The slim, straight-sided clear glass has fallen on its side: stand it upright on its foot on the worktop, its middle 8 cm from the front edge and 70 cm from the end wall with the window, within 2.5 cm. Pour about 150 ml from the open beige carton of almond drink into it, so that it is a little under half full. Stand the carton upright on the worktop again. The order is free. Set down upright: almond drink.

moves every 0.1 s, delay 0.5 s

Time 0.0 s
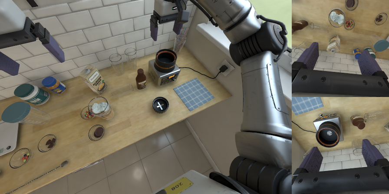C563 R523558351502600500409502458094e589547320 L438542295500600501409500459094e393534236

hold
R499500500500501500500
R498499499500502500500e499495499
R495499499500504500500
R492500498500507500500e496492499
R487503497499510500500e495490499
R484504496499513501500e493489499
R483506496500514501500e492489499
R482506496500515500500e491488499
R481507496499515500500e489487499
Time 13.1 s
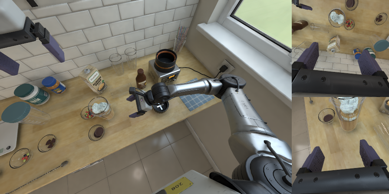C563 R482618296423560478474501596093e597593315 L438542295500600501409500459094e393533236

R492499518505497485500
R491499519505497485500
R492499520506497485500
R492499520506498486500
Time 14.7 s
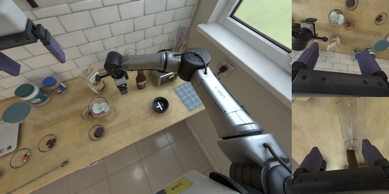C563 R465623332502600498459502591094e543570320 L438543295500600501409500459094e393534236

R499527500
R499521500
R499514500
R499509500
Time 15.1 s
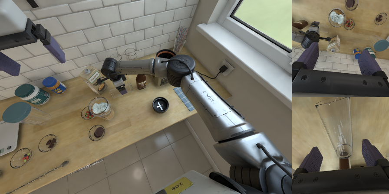C563 R463637337510599502459503591094e537578317 L438543295500600501409500459094e393534236

R499505500
hold
R500500500
R500500500500500500460
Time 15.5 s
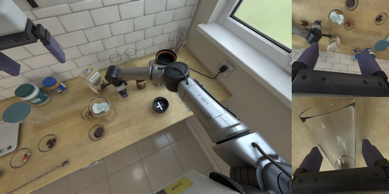C563 R463648337510600502459502591094e535583315 L438543295500600501409500459094e393534236

R500500500500500500460
R500500500500500500460
hold
hold
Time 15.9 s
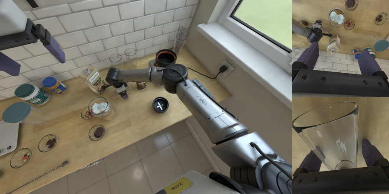C563 R463650337510600502459502591094e535584315 L438543295500600501409500459094e393534236

R500500500500500500460
R500500500500500500460
R500500500500500500460
R500500500500500500460
R500500500500500500490
R500500500500500500490
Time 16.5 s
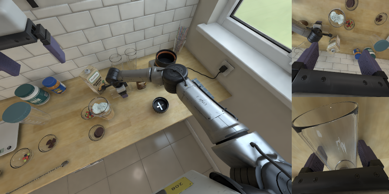C563 R463650337510600502459502591069e535584315 L438543295500600501409500459094e393534236

R500500500500500500490
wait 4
R500499500
R500497500
R500495500
R500492501
R499490501
R499489500
R499489499
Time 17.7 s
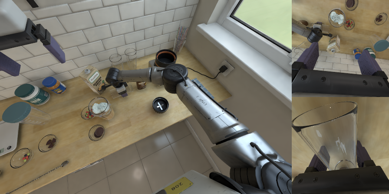C563 R463650337510600502459502591062e535583315 L438543295500600501409500459094e393534236

R499491500
R500494501
R500497501
R500498501
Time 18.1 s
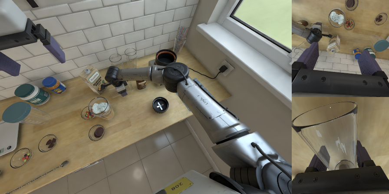C563 R462646337509600502459502591062e535582316 L438543295500600501409500459094e393534236

hold
hold
hold
R500496499
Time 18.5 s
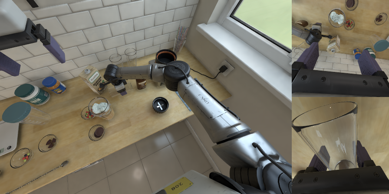C563 R462644337509600502459502591062e535580316 L438543295500600501409500459094e393534236

R500492498
R501487497500500501500
R502481495499500502500
R503475492498500504500
R504471488497500506500
R508473485496502508500
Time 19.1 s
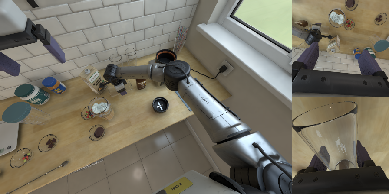C563 R462642336509600502459502591062e536579316 L438543295500600501409500459094e393534236

R511477484496502510500
R513482483495502511500
R513485484495503511500
R512488484495503512500
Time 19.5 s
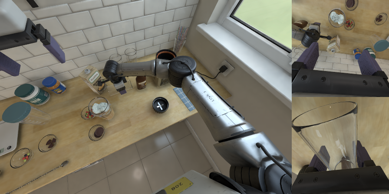C563 R464633333503600500458502591062e542575319 L438543295500600501409500459094e393534236

R511490485495503512500
R510492486495503511500
R508493486495503511500
R507497485495504512500
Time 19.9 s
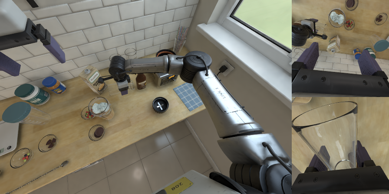C563 R468625327489599494461501592062e553573322 L438543295500600501409500459094e393534236

R506499485496504512500
R506500485496503512500
R506499485496503512500
R507499485496504511500
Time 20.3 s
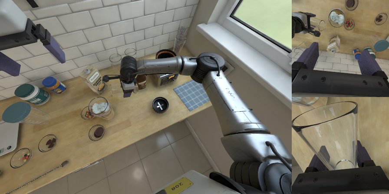C563 R473621319470595488466501594062e569576323 L438543295500600501409500459094e393534236

R507499485497505511500
R507499485497505512500
R507499485497504512500e523510494
R506500485498504512500
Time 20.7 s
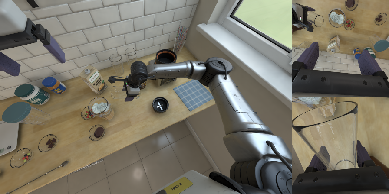C563 R476620313452586484471502596062e580582321 L438543295500600501409500459094e393534236

R506500485498505512500
R505500484498505511500
R505500485498505511500
R505500487499505512500
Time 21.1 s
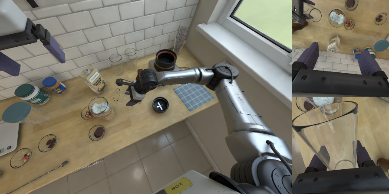C563 R479620306437576484478502597062e590587319 L438543295500600501409500459094e393534236

R506500487499505512500
R505500486499505512500
R504501486499505511500
R503501486500506511500
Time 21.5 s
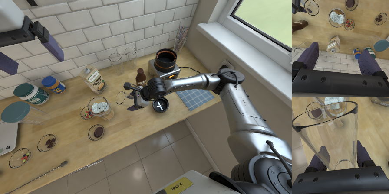C563 R482620299424563488485501599062e598592315 L438542295500600501409500459094e393533236

R503501485500506512500
R503502484500506512500
R503503483500505512500
R504504484500505512500e509540461
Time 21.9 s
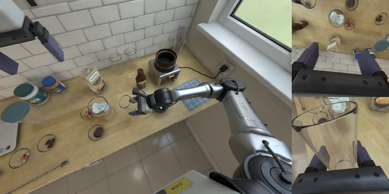C563 R484620294414550492491501600062e603599310 L438542295500600501409500459094e393533236

R505507485501506512500
R504513484501506511500e507543447
R502517485501505510500e504544440
R501519490500504507500
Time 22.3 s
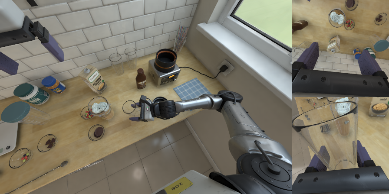C563 R486621286405532501501500600062e609616298 L438542295500600501409500459094e393533236

R500519494500502504500
R500514498501501502500e500512477
R500508498
R500504498500500501500
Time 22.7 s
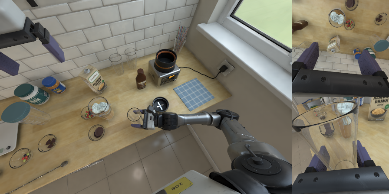C563 R487627280402516509509500600062e612635275 L438542295500600501409500459094e393534236

hold
hold
hold
hold
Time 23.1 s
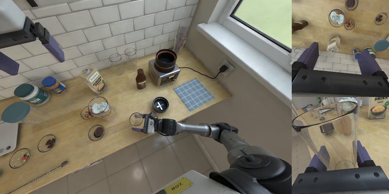C563 R487633278401512511511500599062e613641264 L438542295500600501409500459094e393534236

R500500500e499503493
R500502500
R500503499
R500503499
R500504499e499504491
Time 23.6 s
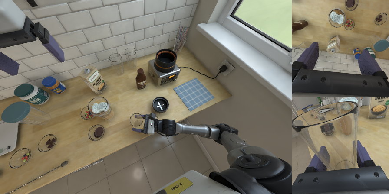C563 R487633278401511511511500599062e613641264 L438542295500600501409500459094e393533236

R500504499
R500504499
R500504500e499503494
R500505500
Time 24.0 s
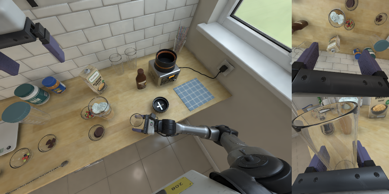C563 R488634278401511511511500599062e613642262 L438543295500600501409500459094e393534236

R500506500
R500506501e499503494
hold
hold
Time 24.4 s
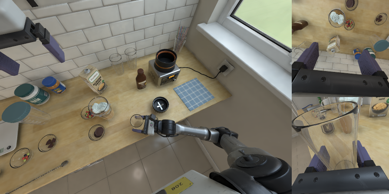C563 R488636277401510511511500599062e612644259 L438543296500600501409500459094e393534236

hold
R500503500
R500501500501501499532
hold
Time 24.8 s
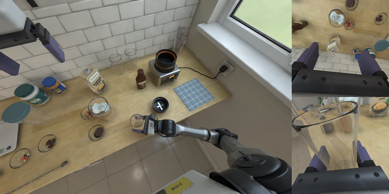C563 R487636277401510511511500599062e612645257 L438543295500600501409500459094e393534236

hold
hold
hold
hold
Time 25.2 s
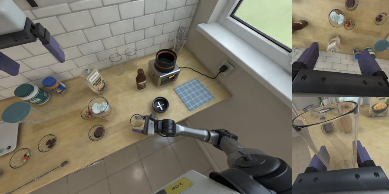C563 R487636277401511511511500599062e612645256 L438543295500600501409500459094e393534236

hold
hold
hold
hold
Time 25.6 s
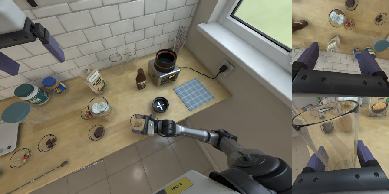C563 R487636277401511512512500599075e611645256 L438542295500600501409500459094e393534236

R503500500e502500496
R506499500
R513498499e511497491
R519497498e517494487
R525494496500499500500
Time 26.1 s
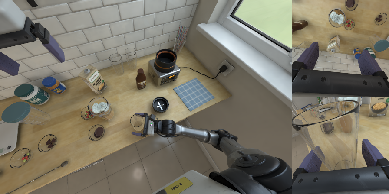C563 R487636277401511512512500599094e611645256 L438542295500600501409500459094e393534236

R528490496500498500500
R528485498500495500500
R525481500500493501500
R523478503500491502500
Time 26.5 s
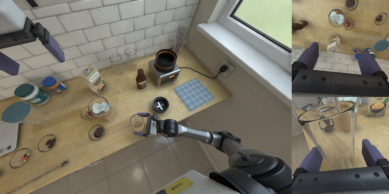C563 R493635277401511512512500599094e616644252 L438542295500600501409500459094e393534236

R521479505500489503500
R514484504500490503500
R509490504499494502500
R506493502499496502500
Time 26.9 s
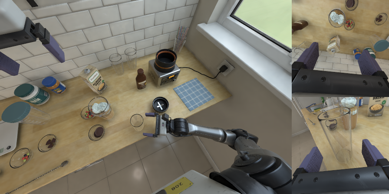C563 R505629276401511505505500600094e630630259 L438543295500600501409500459094e393534236

R506494502500497502500e499463526
R507493504500496502500
R509491505500495502500
R509490505500493503500
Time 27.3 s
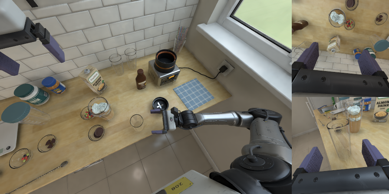C563 R511622278401507492492500600094e637606279 L438543295500600501409500459094e393534236

R509489506499492504500
R509488508499491505500
R508488509499490505500
R506489507499491505500
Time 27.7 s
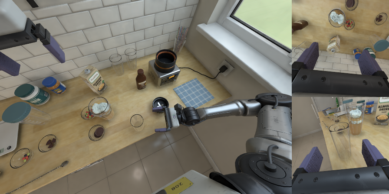C563 R515619280401504487487500599094e637591289 L438543295500600501409500459094e393534236

R503491506499494504500
R502494504500496502500
R502497502500497501500
R501499501
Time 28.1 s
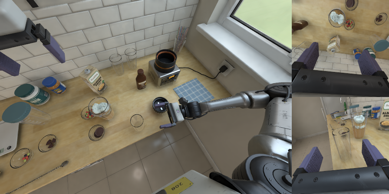C563 R518615282403498476476500597094e637583292 L438543295500600501409500459094e393534236

hold
hold
hold
L499502499500499500500
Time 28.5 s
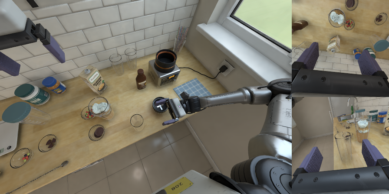C563 R520611285406493467467499594094e637579294 L438543295500600501409500459094e393534236

L498503499499498499500e498497495
L496506498498495498500
L494508498497493498500e495498492
L491512497496491497500e494497489
L489513496495488496500e493496487
L488515497495486495500e493497488
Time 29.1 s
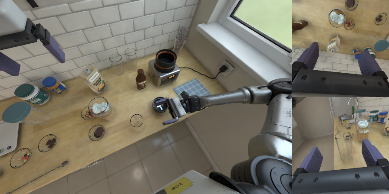C563 R520611285406493467467499594094e637579294 L438543295500600501409500458094e393533235

L488516499495486495500e493497488
L488518500494485495500e494499489
L489518499494485494500e494500490
L489518498495485494500
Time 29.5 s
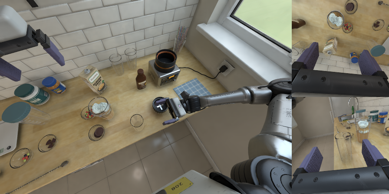C563 R520611285406493467467499594094e637579294 L434548294504600496415501448094e390532231

L488518498495485494500
L489518499495485494500
L490517499495485494500
L491517500496485494500
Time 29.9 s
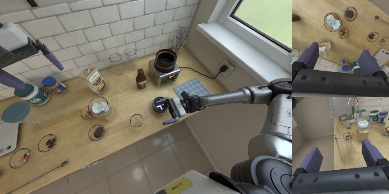C563 R520611285406493467467499594094e637578294 L430554294512599490427502432094e388531227

L491517500496486494500e493509492
Re499497502 L491516501496486493500
L492515501497485493500
L493515502497485493500
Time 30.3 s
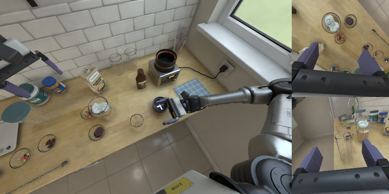C563 R520611285406493467467499594094e637578294 L424562294526596486447502415094e384537223

L494516503498485493500
L494516505498485493500
L495516505499485493500
L494515505499485492500
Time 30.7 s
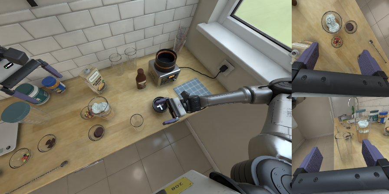C563 R520610285406493467467500594094e636577294 L420569294538592488467501406094e380541220

L494515504500485492500
L493513505501485492500
L493513506501485492500
L493512506501485492500
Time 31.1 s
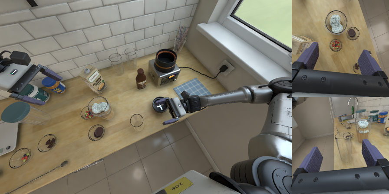C563 R520610285406493467467499594094e636577294 L417576296550587495489500401094e377547216

L494512506502486492500
L494513506503486492500
L495514507503486492500
L494514507503486491500
